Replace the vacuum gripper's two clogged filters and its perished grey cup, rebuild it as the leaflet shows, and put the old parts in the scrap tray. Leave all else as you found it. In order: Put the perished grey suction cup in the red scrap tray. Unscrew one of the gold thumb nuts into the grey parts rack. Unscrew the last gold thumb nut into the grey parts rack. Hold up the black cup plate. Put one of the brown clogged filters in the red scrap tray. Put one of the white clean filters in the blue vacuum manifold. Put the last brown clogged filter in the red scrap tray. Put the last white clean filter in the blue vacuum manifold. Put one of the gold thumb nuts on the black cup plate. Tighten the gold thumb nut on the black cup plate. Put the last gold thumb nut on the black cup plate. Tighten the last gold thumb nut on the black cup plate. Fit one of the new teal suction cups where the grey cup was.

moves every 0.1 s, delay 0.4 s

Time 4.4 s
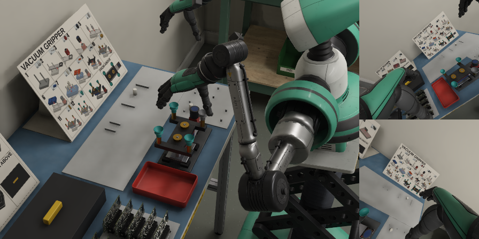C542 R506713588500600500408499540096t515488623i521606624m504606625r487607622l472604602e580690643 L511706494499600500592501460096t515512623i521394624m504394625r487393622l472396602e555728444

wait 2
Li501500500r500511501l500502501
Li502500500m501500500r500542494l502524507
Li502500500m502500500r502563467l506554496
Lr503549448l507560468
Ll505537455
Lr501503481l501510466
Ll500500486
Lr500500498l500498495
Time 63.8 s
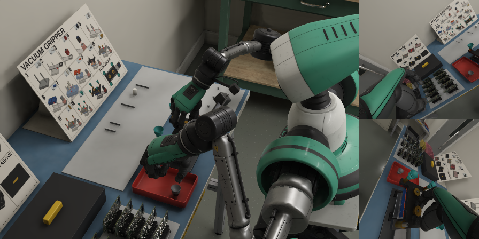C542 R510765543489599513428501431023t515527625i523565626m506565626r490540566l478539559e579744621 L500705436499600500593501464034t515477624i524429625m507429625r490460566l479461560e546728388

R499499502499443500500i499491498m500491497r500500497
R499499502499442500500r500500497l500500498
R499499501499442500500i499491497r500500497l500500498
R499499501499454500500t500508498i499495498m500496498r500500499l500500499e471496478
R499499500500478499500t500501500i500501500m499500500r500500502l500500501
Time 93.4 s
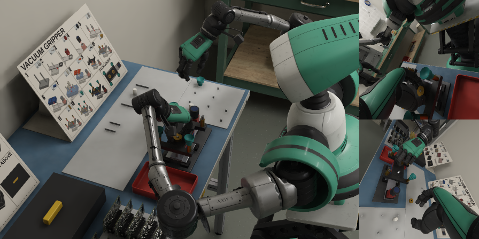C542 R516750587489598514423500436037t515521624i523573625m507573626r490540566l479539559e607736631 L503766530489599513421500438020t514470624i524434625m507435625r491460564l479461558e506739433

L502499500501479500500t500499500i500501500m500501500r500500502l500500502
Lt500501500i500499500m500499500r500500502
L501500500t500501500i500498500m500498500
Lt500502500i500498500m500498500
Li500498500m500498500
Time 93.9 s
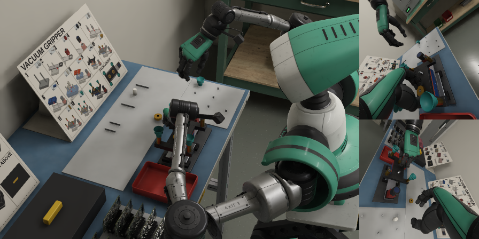C542 R516750587489598514423500436037t515521624i523573625m507573626r490540566l479539559e607736631 L504766530483599499504500400020t514469624i524434625m506435624r491460560l479461554e510733423

Li500499500
L500500500500510500500t501503500r500500501l500500501
L499500499500529500500t502503500m500499500r500500502l500500502
L498499498501544500500t502503500i500499500
L498499498501551500500m501499500r499500502l500500502
L498500499501554500500
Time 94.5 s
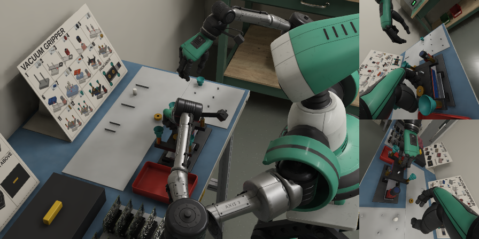C542 R516750587489598514423500436037t515521624i523573625m507573626r490540566l479539559e608735631 L504766530483599499507500400026t513472624i524431625m506432625r491460562l479461556e510732423

L498500500501557500500r500500502
L498499501500556500500t500499500i500502500m500501500r500499501e487504544
L499499501500537499500t500496500i500504500m500504500
Li500504500
L501499499499501500500i500504500m500504500
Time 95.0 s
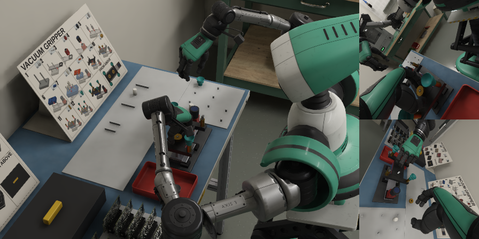C542 R516750587489598514423501436037t515521624i523573625m507573626r490540566l479539559e608735631 L504766529488598513429500430030t515476624i524430625m507430625r490460565l478461559e508738428

L501499499499496501500t500497500i500499500m500499500
L501500500500477501500t500499500i500501500m500501500
L501500500499455500500t501493499i499504499m500504499r500500498l500500499e510495461
L502500499500445500500t501488497i499508498m499507498r500500497l501500497
L502499500500444500500t502486496i499509498m499507497r500500497
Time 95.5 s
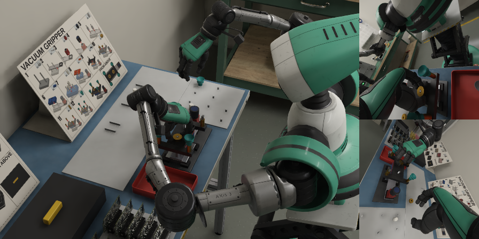C542 R516750587489598514423500436037t515521624i523573625m507573626r490540566l479539559e608735631 L504766530495598517406501465023t515472624i524434625m507434625r490460566l478461559e504739440

L502499500500445500500r500500497l501499497
L502500501500447500500t503486496i499510498m500508498r500500497
L502499501501460500500t502493498i499505499m500504499r500500499l500500499
L501499500t500501500i500499500m500499500r500500502l500501501
L501500499501507500500r500500502
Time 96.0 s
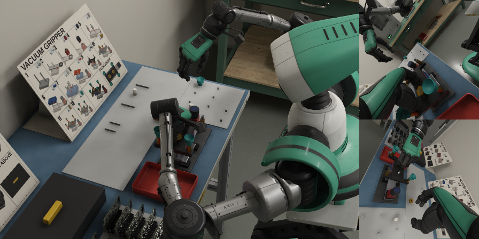C542 R516750587489598514423500436037t515521624i523573625m507573626r490540566l479539559e608735631 L504766530484599505464499407020t514469624i524434625m506435625r490460563l479461557e509736425

L500500498500531500500t500501500i500498500m500498500e501503498
L499500498500545500500t500502500i500498500m500498500l500500501
L499499499501551500500t500503500i500498500m500498500
L498499499501554500500
L498499500501557500500r500500501e487508537
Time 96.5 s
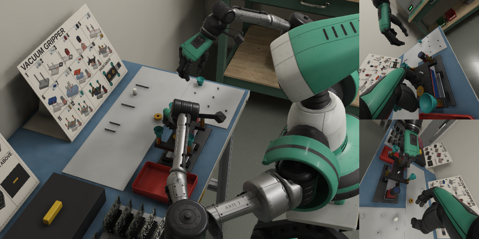C542 R516750587489598514423500436037t515521624i523573625m507573626r490540566l479539559e608735631 L504766530483599501496500400023t513471624i524433626m506434625r490460563l479461556e510733422

L498500500501555500500t502499501i499504500m501502500r500500503l500500503
L499500500500534500500t502496501i499506500m501505500
hold
Lt501498499i500502499m500500499
L500500499499495501500t500493498i500504499m499502499r500500499l501500498
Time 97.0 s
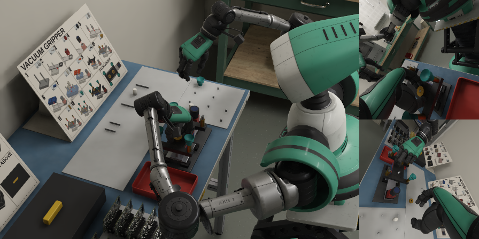C542 R516750587489598514423501436037t515521624i523573625m507573626r490540566l479539559e607736631 L504766529491598516415501448028t513474624i524431626m506431625r490460563l479461557e506738432

L501500500499475500500t501488496i499506498m499505498r500500497
L501500500499453500500t501486496i499507498m500507498l501500497e510493463
L502500500500444500500i499507498r500500497
L502500500500444500500t501486496i499508497m500507497r500500497l501500497
L501500501500446500500r500500497
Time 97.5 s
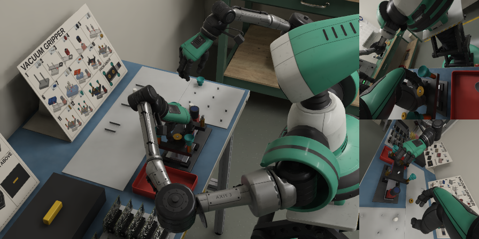C542 R516750587489598514423500436037t515521624i523573625m507573626r490540566l479539559e607736631 L504766530493598516409500459021t515471624i524435626m506434625r490460565l479461559e504738439

L501500501500449500500t502487496i499507498l500500498
L501500501501463501500t501494498i499503499m500503499r500500499l500499500
Lt501500500i500500501m500500501r500500502l500500501e500493500
L500500499500510500500t500501500i500499500m500499500r500500502
L499500498499533500500t500501500i500498500m500498500
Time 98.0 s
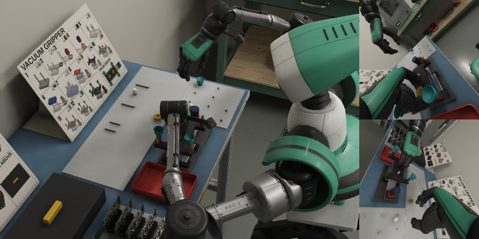C542 R516750587489598514423500436037t515521624i523573625m507573626r490540566l479539559e607736631 L504766530484599502485500401019t514469624i524436625m506434624r491460560l479461555e510734423

L498500498500546500500t500502500i500498500m500498500
L498499499501552500500t500503500i500497500m500497500
L498499499501555500500t500502500
L498499500501557500500m500499500e487508538
L499499501501553499500t501498500i499504500m500503500r499500504l500500504
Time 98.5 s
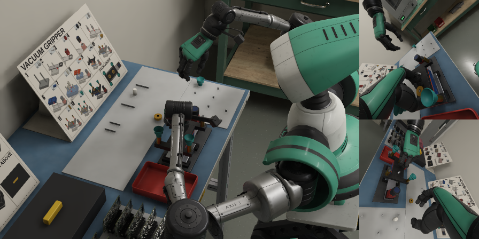C542 R516750587489598514423500436037t515521624i523573625m507573626r490540566l479539559e607736631 L504766529483599504477500403024t514472624i524433625m506432625r491460562l479461556e510732422

L500499501500532499500t501497500i499505500m500505500
Lt501497501i500505500
Li500500499m500505500
L500500499499493501500t501496499i499503499m500501499
L500500499499472501500t501489496i499506498m500503498r500500497l500500498e506496476
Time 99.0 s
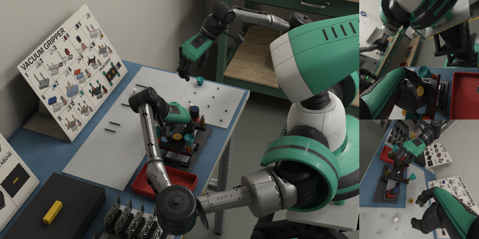C542 R516750587489598514423501436037t515521624i523573625m507573626r490540566l479539559e607736631 L503766530494598517407501463026t514473624i524433625m506431625r490460564l479461558e505738437

L501500500499452500500t502486495i499508498m500505497l501500497
L503500500500444500500t502486496i499509498m500506498r500500497
L503500500500444500500t503487496r500500497l501499497e512487468
L502500500500446500500i498509498m499507498
L502500501501449500500t504488497m499506498r500500498l500500498
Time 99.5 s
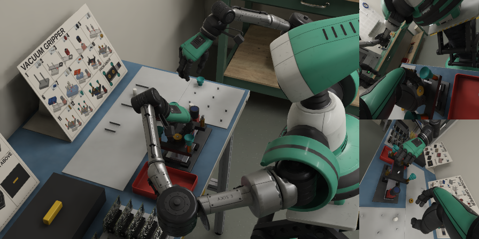C542 R516750587489598514423500436037t515521624i523573625m507573626r490540566l479539559e607736631 L503766530490599514419500441020t514470624i524434625m506434624r490460564l478461558e505737435

L501499501501465500500t501495499i499504499m500503499r500499500l500501500
L501500500501485500500t499500500i501500500m501499500r500500502l500500501
Lt499501500i501499500m501498500r500500502
Lt500501500i500498500m500498500
Lt500502500i500497500m500497500
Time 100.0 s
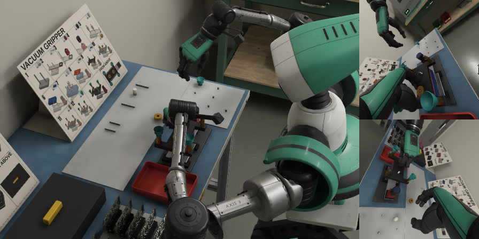C542 R516750587489598514423500436037t515521624i523573625m507573626r490540566l479539559e608735631 L504766530483599500502500400020t514470624i523435625m506435624r490460560l479460555e510731422

hold
L500499500500501500500t501502500l501500501
L500499499500515500500t501503500r500500502l500500502
L499499499500535500500t502503500
L498499498500548500500i499499500m500500501r500500502l500500502
L498499499501552500500r500500502e492509518
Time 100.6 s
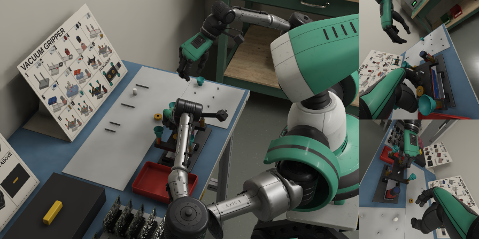C542 R516750587489598514423500436037t515521624i523573625m507573626r490540566l479539559e608735631 L504766530483599499509501400027t513473624i524431625m507431625r490460562l479460556e510731422

L498500500501554500500
L498500500501557500500l501500501
L499499500500552500500t500498501i500504500m500504500e488504542
L500499500500530499500t500497501i500505500m500506500
Lt500496501i500505500
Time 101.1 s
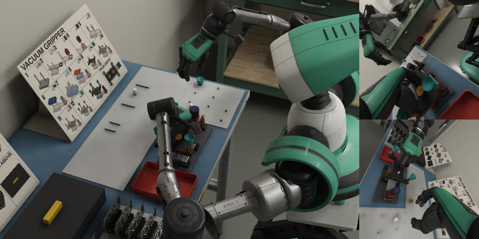C542 R516750587489598514423501436037t515521624i523573625m507573626r490540566l479539559e607736631 L503766529486598511440500420031t515476624i523430625m507430625r490460565l478461559e509734425

L501500499499499500500t500499500i500501500m500501500
L500500499499491500500t501495498i500502499m500503498
L500500500499470500500t501489496i499505498m499506497r500500497l500500498
L501500500499451500500t502484495i499508498m499509496e511493462
L502500500500444501500t501486496r500500497l501500497
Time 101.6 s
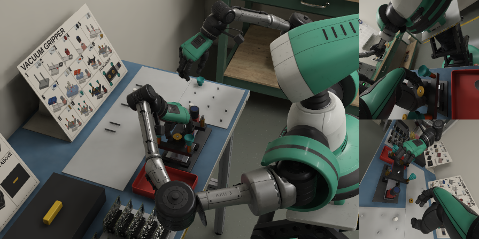C542 R516750587489598514423500436037t515521624i523573625m507573626r490540566l479539559e607736631 L504766530495598517406501466024t515473625i523434626m507434626r490460566l479461559e504737439

L502500500500444501500r500500497
L501500501500446500500m500509497r500500497l501500498
L501500501500449500500t501489497i499506498m500508497l500500498
L500500500501466500500t500495499i500502499m500503499r500499500l500500499
L500500500501489500500t500501500i500499500m500499500r500500502l500500501
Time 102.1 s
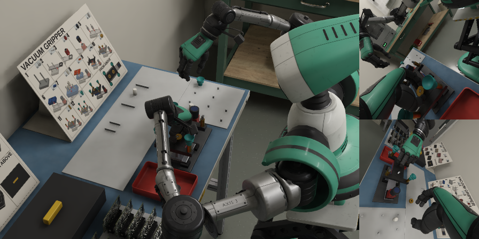C542 R516750587489598514423500436037t515521624i523573625m507573626r490540566l479539559e607736631 L504766529485598508451500413020t515469623i523435625m506434625r490460563l479461557e508734427

L500500499500515500500i500499500e501500498
L499500498500537500500t500501500i500498500m500498500
L498500498501548500500t500502500i500498500m500498500
L499499499501553500500i500499500m500498500
L498499499501555500500i500499500
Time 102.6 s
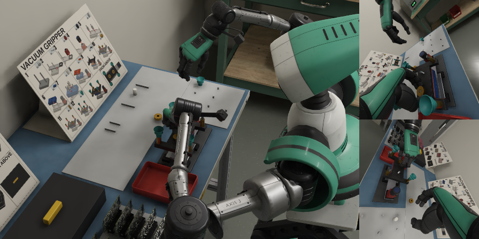C542 R516750587489598514423500436037t515521624i523573625m507573626r490540566l479539559e607736631 L504766530483599500505500400022t515471624i524434625m506433625r490460562l479461555e510730422

L498499500501557500500e487506540
L499499501501550500500t500498501i500504500m500505500r500500504l500500504
L500499501500527500500t500497501
Li500505500m500505500
L500500499499499500500t500498499i500501499m500500499r500499500
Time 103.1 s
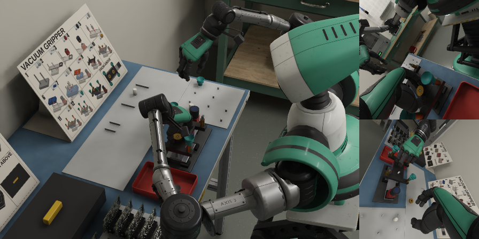C542 R516750587489598514423500436037t515521624i523573625m507573626r490540566l479539559e607736631 L503766529489598514423500436027t515473624i524431625m506431625r490460562l479461556e507735429

L500500499499489500500t501491497i499503499m500503498r500499498l500500498
L501500499499468500500t502485495i499506498m500506497r500500497
L502500500499450500500i499507498r500500497l501500497e511492460
L503499500500445500500t502486496i499509498m500507498r500500497
L503499500500447500500m500507498r500500497l501499498
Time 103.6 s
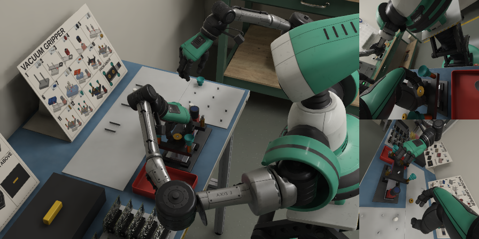C542 R516750587489598514423500436037t515521624i523573625m507573626r490540566l479539559e608735631 L504766530494598517407501464022t515471624i524434625m506434625r490460566l479461560e504736439

L502500500500449500500t503486496r500500497l500500498
L502500501500451500500t503488497i499507498l500500498
L501499501501466500500t502494499i499503499m500503499r499500500l501500500
L501500500t500501500i500499500m500499500r500500502l500500501
L501500499500512501500e501500498
